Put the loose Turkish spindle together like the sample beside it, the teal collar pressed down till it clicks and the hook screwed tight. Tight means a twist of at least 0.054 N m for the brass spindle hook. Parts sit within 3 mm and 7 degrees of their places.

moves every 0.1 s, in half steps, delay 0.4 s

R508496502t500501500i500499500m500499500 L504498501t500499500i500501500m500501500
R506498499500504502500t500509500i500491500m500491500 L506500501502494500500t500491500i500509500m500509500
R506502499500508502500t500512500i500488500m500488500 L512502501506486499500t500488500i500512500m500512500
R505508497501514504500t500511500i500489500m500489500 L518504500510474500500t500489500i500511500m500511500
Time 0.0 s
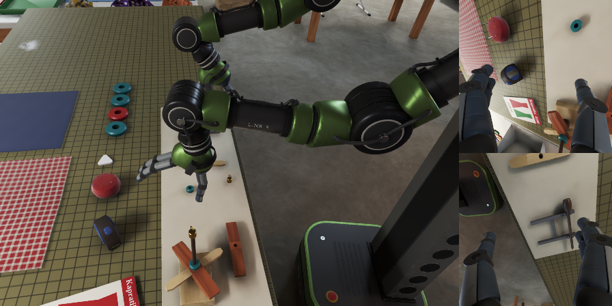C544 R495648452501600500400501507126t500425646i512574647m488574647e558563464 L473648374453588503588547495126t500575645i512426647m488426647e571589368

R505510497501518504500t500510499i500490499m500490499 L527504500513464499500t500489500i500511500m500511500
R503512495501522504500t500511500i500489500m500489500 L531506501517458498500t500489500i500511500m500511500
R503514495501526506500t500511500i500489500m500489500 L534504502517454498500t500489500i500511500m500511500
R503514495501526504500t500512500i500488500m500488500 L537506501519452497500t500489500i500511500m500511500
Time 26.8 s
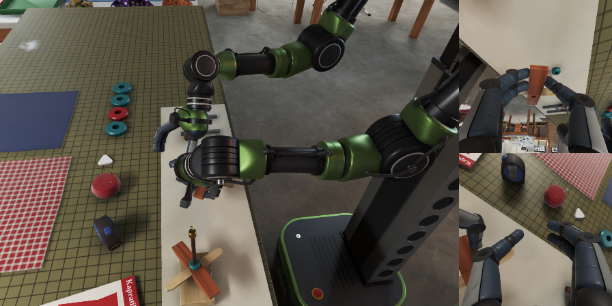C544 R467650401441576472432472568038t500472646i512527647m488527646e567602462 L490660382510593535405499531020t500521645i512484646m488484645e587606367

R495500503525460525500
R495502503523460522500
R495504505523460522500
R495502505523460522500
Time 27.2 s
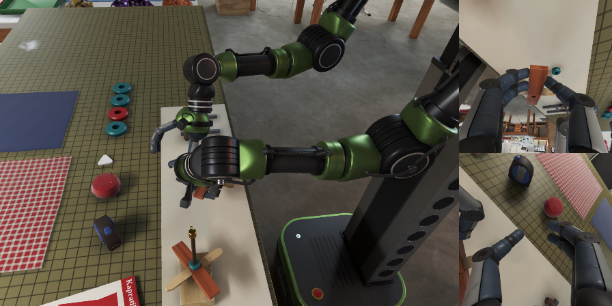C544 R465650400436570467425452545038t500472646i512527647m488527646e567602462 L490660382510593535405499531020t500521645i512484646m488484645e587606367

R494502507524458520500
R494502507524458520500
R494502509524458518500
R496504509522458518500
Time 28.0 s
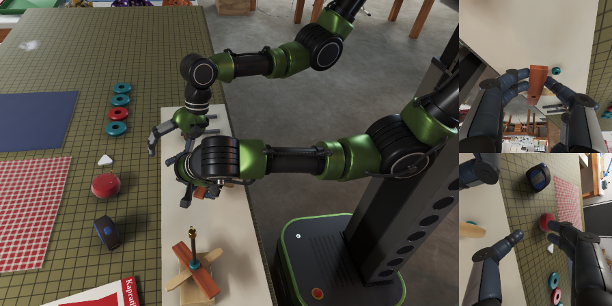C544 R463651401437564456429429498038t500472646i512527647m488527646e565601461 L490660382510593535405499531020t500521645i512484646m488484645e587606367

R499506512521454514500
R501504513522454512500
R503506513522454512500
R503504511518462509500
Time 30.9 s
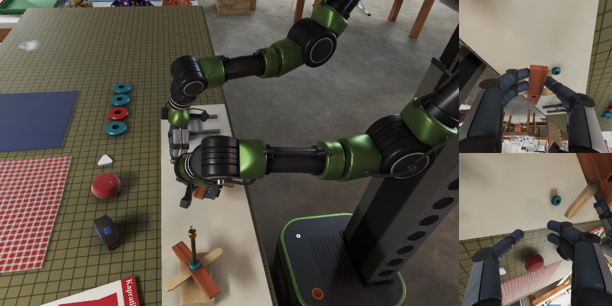C544 R469662414492590457536462415038t500472646i512527647m488527646e559597458 L490660382510593535405499531020t500521645i512484646m488484645e587606367

R514510526529456501500
R516510527529456501500
R515508524529458501500
R516508529531458499500
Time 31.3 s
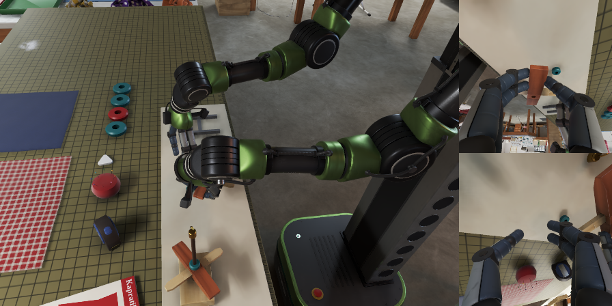C544 R472665417500596470557476422038t500472646i512527647m488527646e561597457 L490660382510593535405499531020t500521645i512484646m488484645e587606367

R513504530531458499500
R512502534532458497500
R512500534532458497500
R508498535532458496500
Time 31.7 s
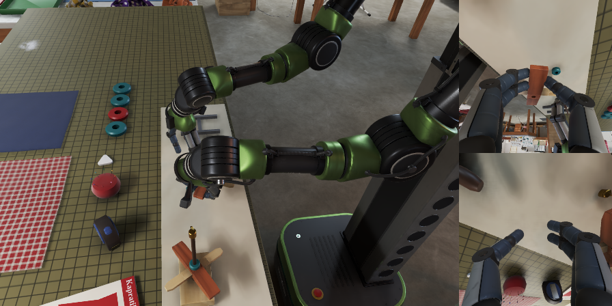C544 R474667422505599488577489437038t500472646i512527647m488527646e562598457 L490660382510593535405499531020t500521645i512484646m488484645e587606367

R507496537532460494500
R503494538532460494500
R503492540532460494500
R500490541533460492500
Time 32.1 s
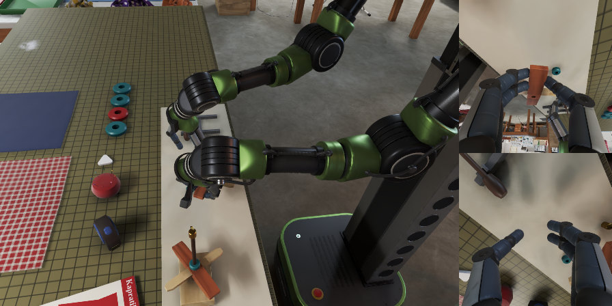C544 R476667427507600507589497455038t500472646i512527647m488527646e564599456 L490660382510593535405499531020t500521645i512484646m488484645e587606367

R498488543533462490500
R495486544535462490500
R493486544535464490500
R491482545536464488500
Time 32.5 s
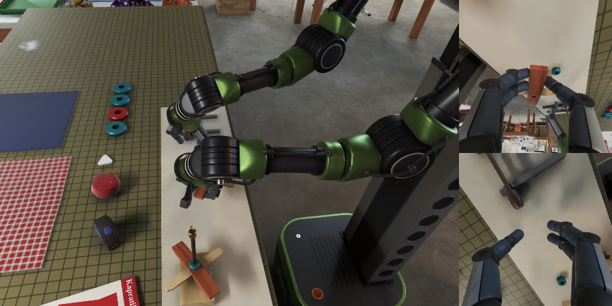C544 R476667434507596527597500476038t500472646i512527647m488527646e565600456 L490660382510593535405499531020t500521645i512484646m488484645e587606367

R491482543534464488500
R490486539531468489500
R492498531525474490500
R497512522518484494500
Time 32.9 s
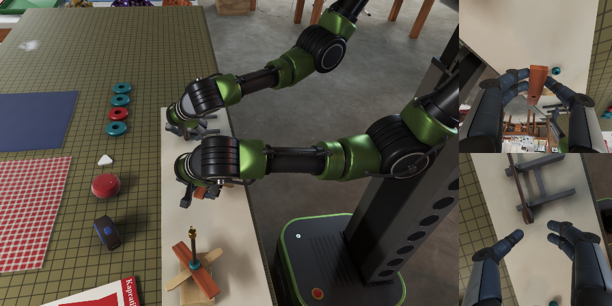C544 R475665441504589546600497497038t500472646i512527647m488527646e566600456 L490660382510593535405499531020t500521645i512484646m488484645e587606367

R499522512509490496500
R501520506
hold
hold
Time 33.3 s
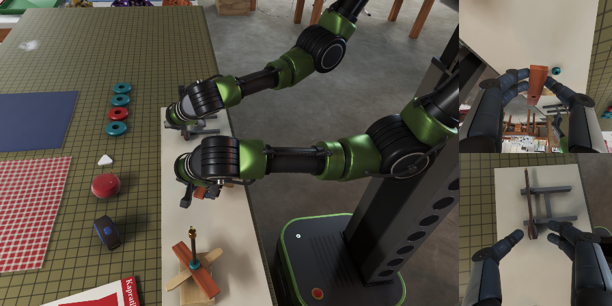C544 R473663447501580560599490513038t500472646i512527647m488527646e566600457 L490660382510593535405499531020t500521645i512484646m488484645e587606367

hold
hold
R502520500
R500538498
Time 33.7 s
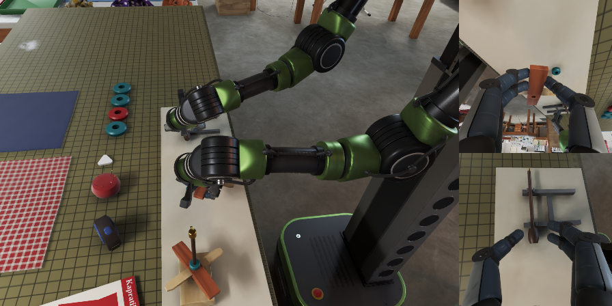C544 R473666448500578563598488515038t500472646i512527647m488527646e565600456 L490660382510593535405499531020t500521645i512484646m488484645e587606367

R499546498
R498540500501500502500 L502498500
R500528500
R500516500
R500508500
hold
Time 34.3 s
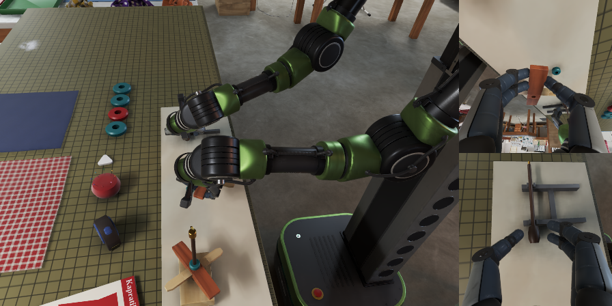C544 R473670448500578562598488515038t500472646i512527647m488527646e563598455 L490660382510593535405499531020t500521645i512484646m488484645e587606367

hold
Rt500499500
Rm500501500
hold
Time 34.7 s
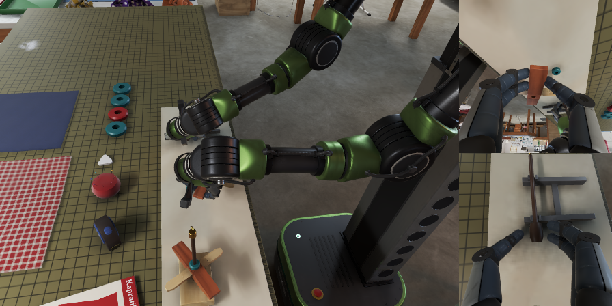C544 R472674447499578563598489515037t500472646i512527647m488527646e561597454 L490660382510593535405499531020t500521645i512484646m488484645e587606367

Rt500505500i500495500m500496500
hold
Ri500495500
Rt500505500i500495500m500495500
Rt500505500i500495500
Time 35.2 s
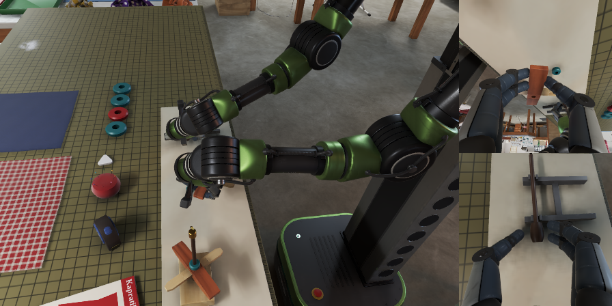C544 R472675447499578563598489515037t500473645i512527647m488527646e561597454 L490660382510593535405499531020t500521645i512484646m488484645e587606367

Ri500495500m500495500
Rt500505500i500495500
Rt500505500i500495500m500494500
Rt500493500i500506500m500498500
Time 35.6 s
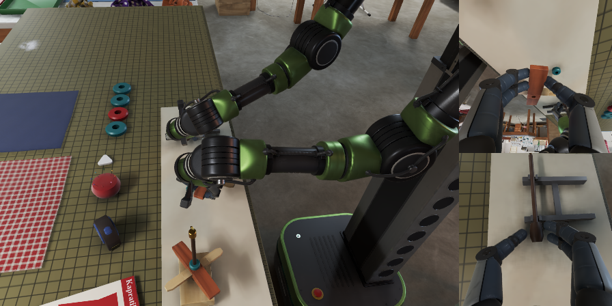C544 R472674447499578563598489515028t500479645i512521647m488526647e561597454 L490660382510593535405499531020t500521645i512484646m488484645e587606367

Rt500487499i500512499m500501499
Rt500485499i500513499m500502499
Rt500493500i500507500
Rt500499501i500501500
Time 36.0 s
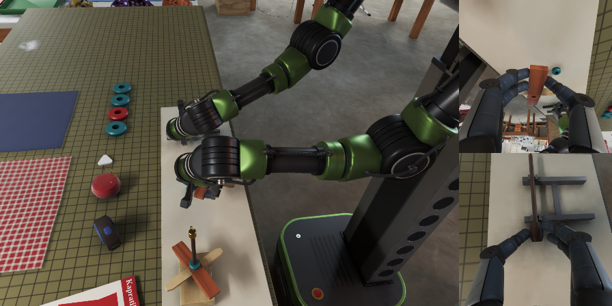C544 R472674447499578563598488515022t500483646i512517647m488526647e561596454 L490660382510593535405499531020t500521645i512484646m488484645e587606367

Rt500500501i500499500
Rt500506499i500494499m500495499
Rt500501500i500499500m500500501
hold
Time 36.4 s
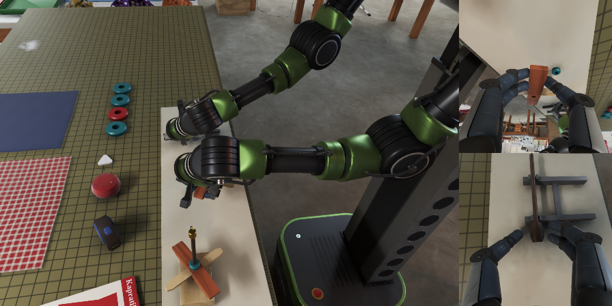C544 R472675447499578563598489515039t500471645i512529647m488527646e561596454 L490660382510593535405499531020t500521645i512484646m488484645e587606367

Rt500498501m500502501
R503500503
hold
R505498503498502500500t500498500
Rm500503501
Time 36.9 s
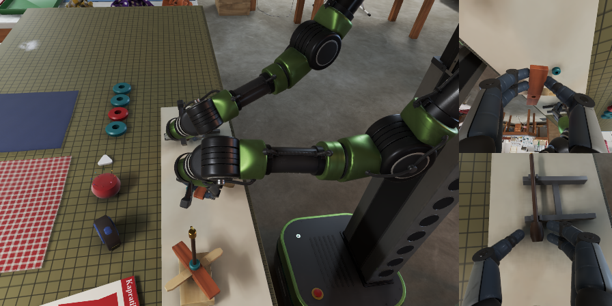C544 R472674447499578563598489515036t500473645i512526646m488526646e561597454 L490660382510593535405499531020t500521645i512484646m488484645e587606367

hold
R504500501m500501500
hold
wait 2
Rt500505500i500495500m500495500
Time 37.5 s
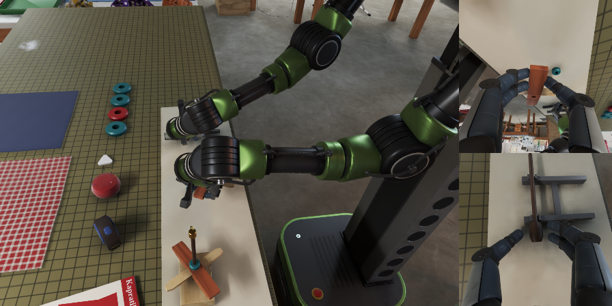C544 R472674447500578562598489515039t500471645i512527646m488528647e561597454 L490660382510593535405499531020t500521645i512484646m488484645e587606367

hold
Rm500495500
Rt500505500i500495500m500494500
Rt500505500i500495500m500494499
Rt500505500m500493499
Rt500505500i500495500m500493499
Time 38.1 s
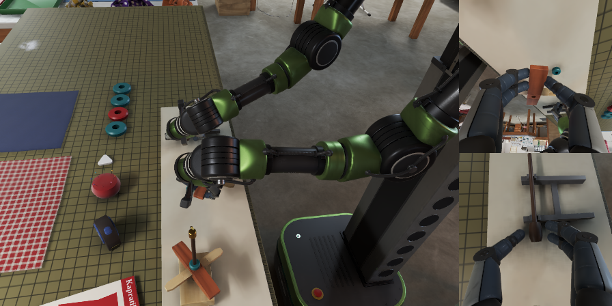C544 R472674447500578562598489514033t500475645i512523646m488527647e561597454 L490660382510593535405499531020t500521645i512484646m488484645e587606367

Rt500505500i500495500
Rt500505500i500495500m500494500
Rt500494500i500506500m500500499 Lt500478491
Rt500487499i500513499m500506499
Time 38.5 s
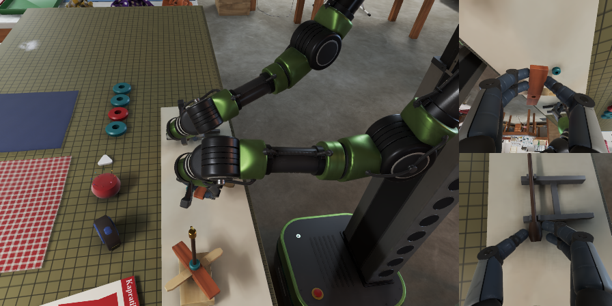C544 R472674447500578562598488514025t500480645i512519646m488524647e561597454 L490660382510593535405499531020t500521645i512484646m488484645e587606367

Rt500485499i500514499m500507499
Rt500492500i500508500m500507500
Ri500502500
Ri500498500m500500501
hold
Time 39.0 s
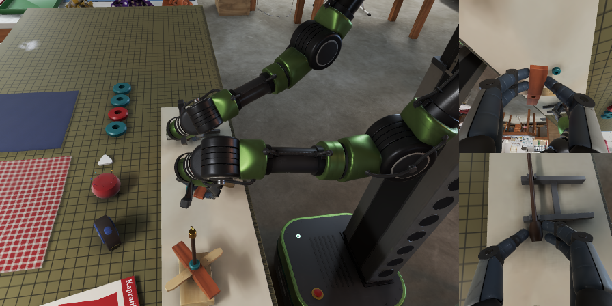C544 R472674447500578562598488515027t500478646i512521647m488523646e561597454 L490660382510593535405499531020t500521645i512484646m488484645e587606367

Rm500498500
hold
Rt500500501
hold
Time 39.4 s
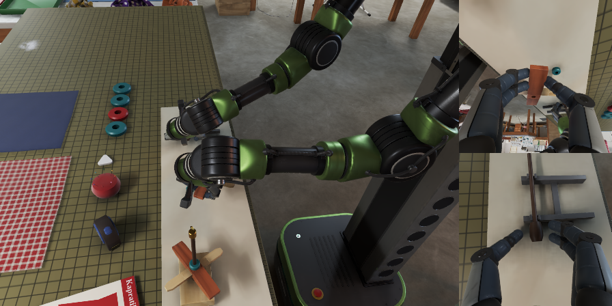C544 R472674447500578562598489514040t500471645i512528646m488528647e561597454 L490660382510593535405499531020t500521645i512484646m488484645e587606367

hold
hold
R501500502499498498500t500499500
hold
hold
R501500502499498498500
Rt500499500
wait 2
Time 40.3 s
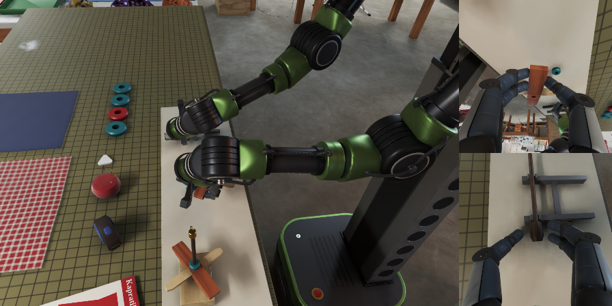C544 R472674447500578562598488515038t500472646i512527646m488527646e561597454 L490660382510593535405499531020t500521645i512484646m488484645e587606367

hold
Rt500505500i500495500m500495500
hold
hold
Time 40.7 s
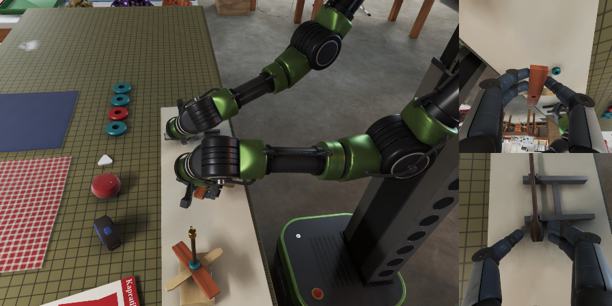C544 R472674447500579562598488516038t500472645i512527646m488527646e561597455 L490660382510593535405499531020t500521645i512484646m488484645e587606367

Rt500505500i500495500m500495500
Rt500505500i500495500
Rt500505500m500495500
Rt500505500i500495500m500495500
Rt500505500i500495500m500495500
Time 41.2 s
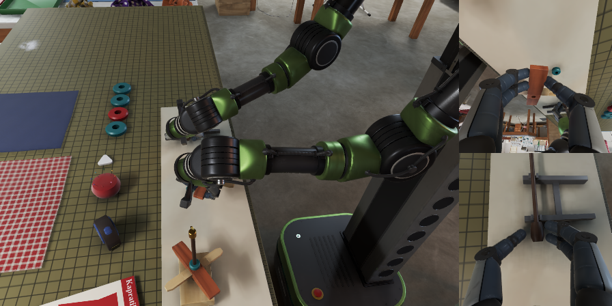C544 R472675447500579562598488516029t500477645i512523646m488523646e561597455 L490660382510593535405499531020t500521645i512484646m488484645e587606367

Rt500505500i500495500m500494500
Rt500499500i500501500
Ri500500499m500493499
Rm500493499
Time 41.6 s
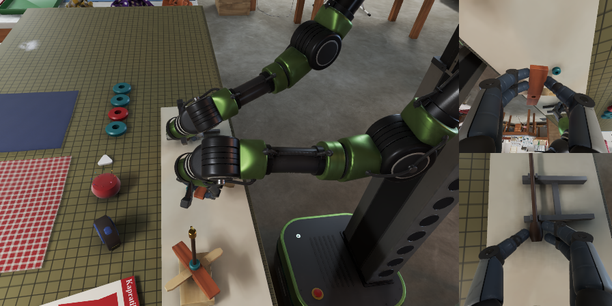C544 R472674447500579562598487516021t500482645i512518646m488522647e561597454 L490660382510593535405499531020t500521645i512484646m488484645e587606367

Rm500493499
R502498500t500501500m500493499
R500498500m500493499
R500496500m500493499
Rt500505498i500498499m500496498
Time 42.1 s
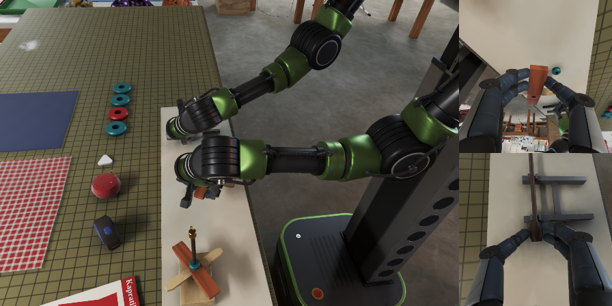C544 R472674447500579562598487516020t500482646i512518647m488520647e561597454 L490660382510593535405499531020t500521645i512484646m488484645e587606367

Rt500514494i500490497m500489496
R502496500t500522489i500484494m500483492
Rt500517492i500487495m500485494
R502496500t500515494
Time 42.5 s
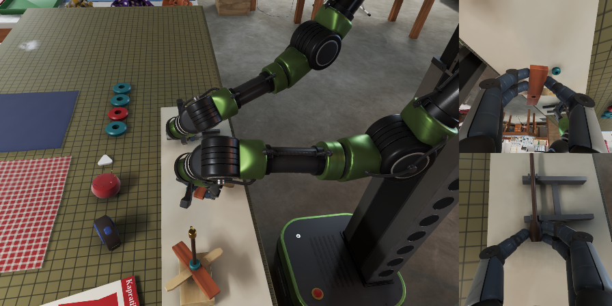C544 R472674447500579562598487516018t500482646i512518646m488516647e561597454 L490660382510593535405499531020t500521645i512484646m488484645e587606367

hold
hold
R501472504498502500500 L501496502500504502500
R501448506496508499500 L501490506497508503500
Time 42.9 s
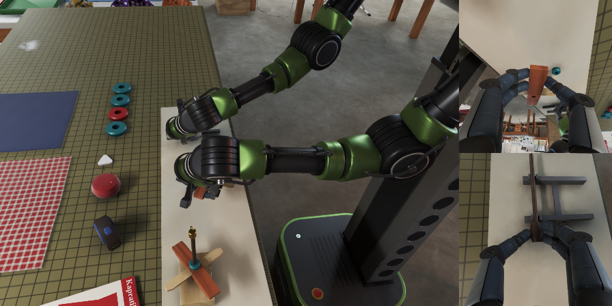C544 R472674447500579562598487516014t500485644i512517646m488515647e561597455 L490660382510593535405499531020t500521645i512484646m488484645e587606367

R500436510489518495500 L501480515492518508500
R499442512483530492500t500516493i500486495m500484493 L500468525486526513500
R497454514478538488500t500515494i500487496m500485494 L499462531484534517500
R496462516477542486500t500516493i500486495 L500460533482538516500
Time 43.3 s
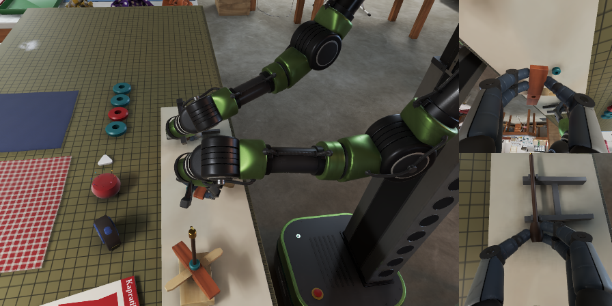C544 R472673447500579561598487516014t500485644i512516646m488515647e562597455 L490660382510593534405499532020t500521645i512484646m488484645e587606367

R494466515475544486500t500515494i500488495 L500460533482540516500
R494468517475544486500 L500458535484540515500
R496468516475544486500 L500458535484540515500
R496466516474542487500 L502460535486538513500
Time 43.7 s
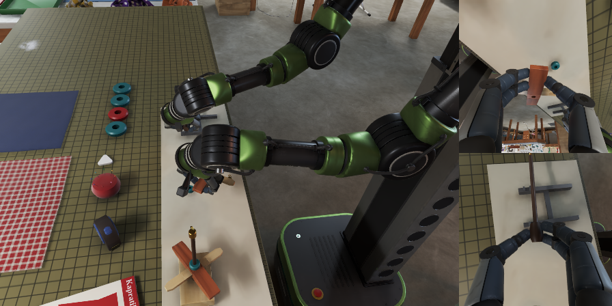C544 R472665448508582556599486507014t500485644i512516646m488515647e560597456 L490657384509595529409496541020t500521645i512484646m488484645e587606368

R496466516474542487500 L504462534486538513500
R498468518475542486500 L504462532489538512500
R496468517473542485500 L503460532491538512500
R498470518473544485500 L502460533491538512500
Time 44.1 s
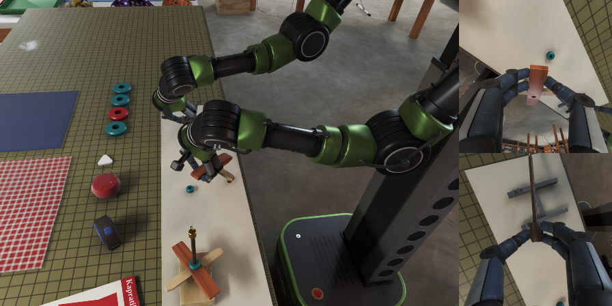C544 R471660451529588538596476483014t500485644i512516646m488515647e552592458 L489650390505598517422493562020t500521645i512484646m488484645e586606371

R498468518473544485500 L502460533491538512500
R500468518475542486500 L502458535492538515500
R498468518475542486500 L502458535492538515500
R498468518475542486500 L504460536494538517500
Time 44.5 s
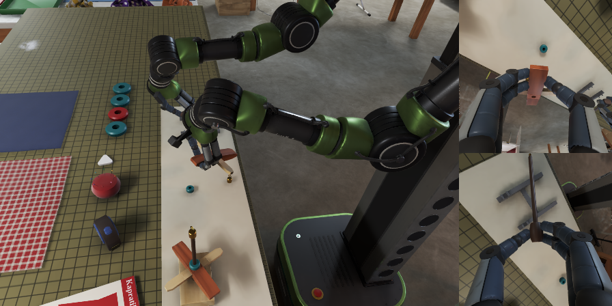C544 R471655453542589517587465466014t500485644i512516646m488515647e546588462 L489644395501600509437493578020t500521645i512484646m488484645e585605373

R498468518475542486500 L505460536494538517500
R500468518475542486500 L505460536495538519500
R500468518474542487500 L505458536495538519500
R500468518473542485500 L506458534497538520500
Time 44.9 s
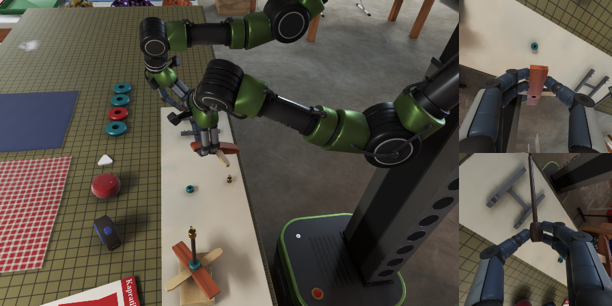C544 R470650455550586493574453452014t500485644i512516646m488515647e541584467 L489638401494600505456493589020t500521645i512484646m488484645e584604375

R498468518473542485500 L504456534499536522500
R498468518473542485500 L504456534499536522500
R497468520473542485500 L505456536501536523500
R497468520475542484500 L505456536501538521500
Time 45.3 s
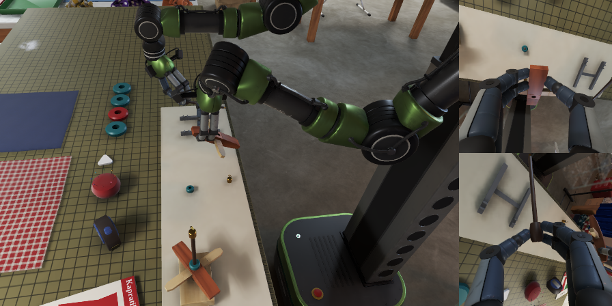C544 R469646457552581472560442445014t500485644i512516646m488515647e537581473 L489633406486599503474493596020t500521645i512484646m488484645e584604376

R497468522473542483500 L506456534501538521500
R495468519473542483500 L506456532501538521500
R495470519473540483500 L506456532503536521500
R493470519473540483500 L508456533505536520500
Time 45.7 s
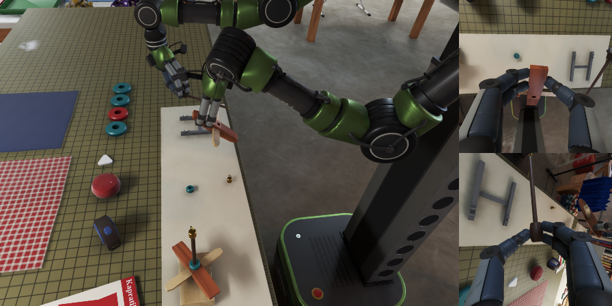C544 R469641460548569446539428443014t500485644i512516646m488515647e536580480 L489625412474596506497493600020t500521645i512484646m488484645e584604378

R493470519473540483500 L508456535506538518500
R493470519473540483500 L508456533508538518500
R493470519473540483500 L508458533508538518500
R491470518473540483500 L509458531510538519500
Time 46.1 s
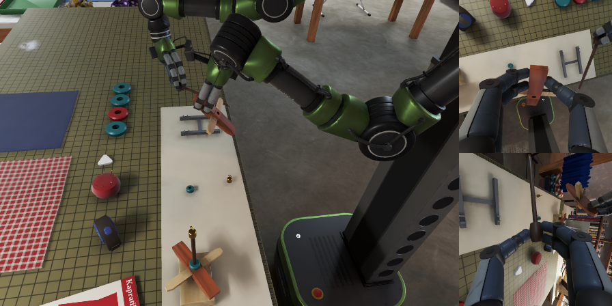C544 R467636463539555426519417447014t500485644i512516646m488515647e536579487 L489618418465593513519493598020t500521645i512484646m488484645e584604379

R489468518471540483500 L510460533510536517500
R489470518471540483500t500514495i500487495 L510460535512536517500
R489470518472540481500 L510458535512536517500
R489472520472538481500 L508458535514536518500
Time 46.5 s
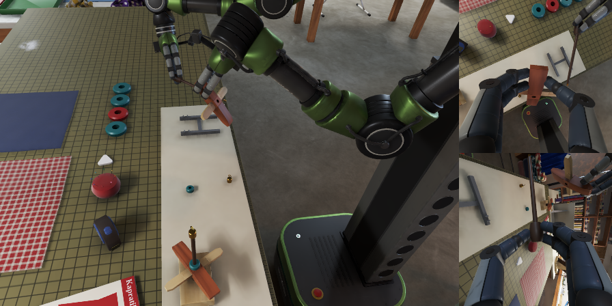C544 R465631466525540412500409458014t500485644i512516646m488515647e537579492 L490611424459588525539493592020t500521645i512484646m488484645e582603379

R489472518475534484500 L506462532513532515500
R490476514479528486500 L503470532511526513500
R494484509486520490500 L495480528508518508500
R497490503491512494500 L490488524505510505500
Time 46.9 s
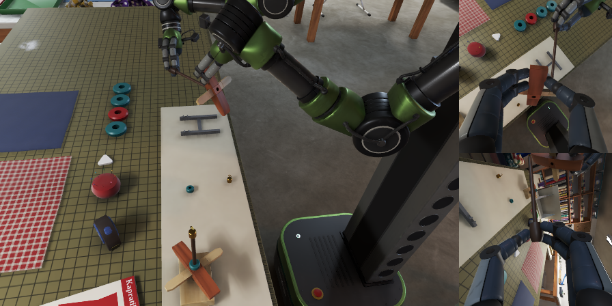C544 R463626468508525403483405474014t500484645i512516646m488515646e539581497 L491605430457582538558492581020t500521645i512484646m488484645e580602380

L490494516
hold
R504498499498500500500
hold
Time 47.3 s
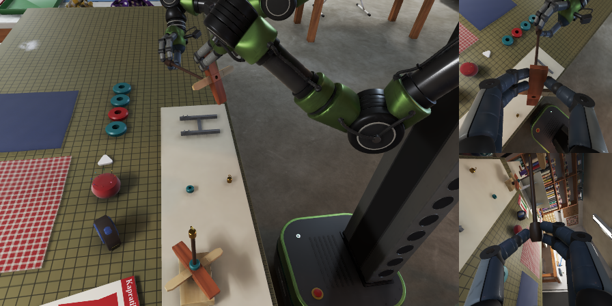C544 R460622471493512401472404490014t500484645i512516646m488514646e542584500 L491600436458576550570493571020t500521645i512484646m488484645e578600380

hold
hold
hold
R503496497
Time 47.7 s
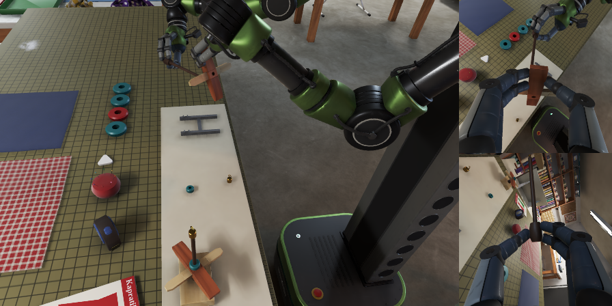C544 R460622471490511401470405493014t500484645i512516646m488514646e542584500 L490599438458575551572493569020t500521645i512484646m488484645e576599381

R503496495 L503500495
hold
R505496495
hold
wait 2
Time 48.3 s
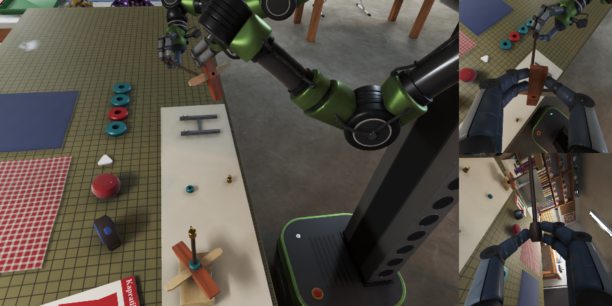C544 R460622471490510401470405493014t500484645i512516646m488514646e542584500 L490599438458575551572493569020t500521645i512484646m488484645e576599381

L495504497501504504500
L489512495504508509500
L487512495504508509500
L491510496
hold
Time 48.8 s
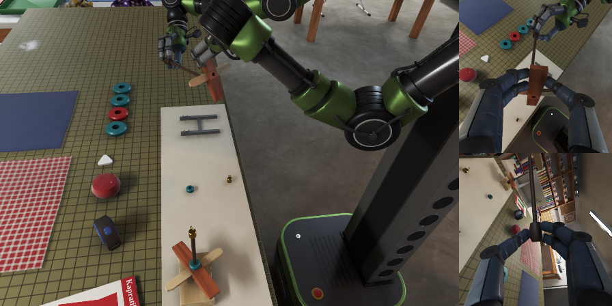C544 R460622471490510401470405493014t500484645i512516646m488514646e543584500 L490599438458575551572493569020t500521645i512484646m488484645e576600381

hold
hold
hold
L497500503
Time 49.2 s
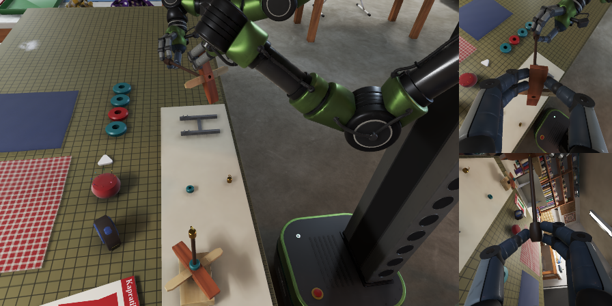C544 R460622471490510401470405493014t500484645i512516646m488514646e543584500 L488601438457572554574494567020t500521645i512484646m488484645e576600380

L492500508m500517493
L489498510
L491496510
L494494507
L497492505501502502500
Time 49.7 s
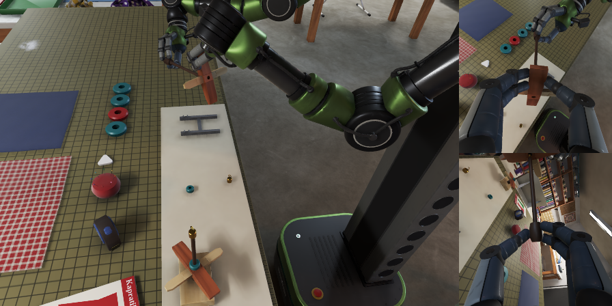C544 R460622471490510401470405493014t500484645i512516646m488514646e543584500 L487602438457572554575495566020t500521645i512484646m488484645e576599380

hold
L502496500503500503500
L502500499507500506500
L505502497508500508500
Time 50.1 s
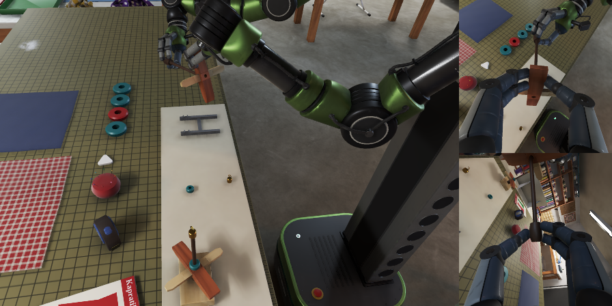C544 R460622471490510401470405493014t500484645i512516646m488514646e543584500 L485602440457572554575495566020t500521645i512484646m488484645e574598381

L505504495510500511500
L508506492514500512500
L509508490517500514500
L511510488520500517500
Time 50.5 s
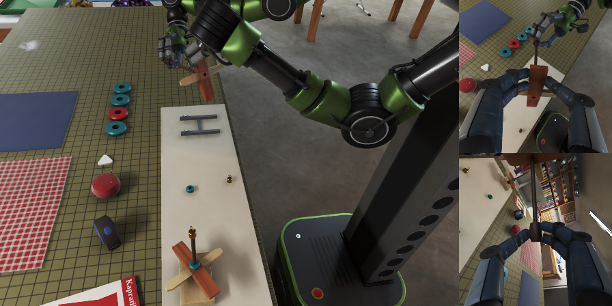C544 R460622471490510401470405493014t500484645i512516645m488514646e543584500 L485601440456570556575495566020t500521645i512484646m488484645e574598381

L511508490520500519500
L511506490520500517500
L506502493515500514500
L502502499510500509500
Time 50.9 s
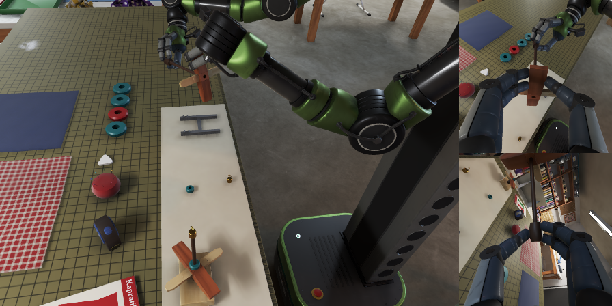C544 R460622471490510401470405493014t500484645i512515645m488514646e543584500 L485602440451563561575495565020t500521645i512484646m488484645e578601380

L499500504
L496500507
hold
hold
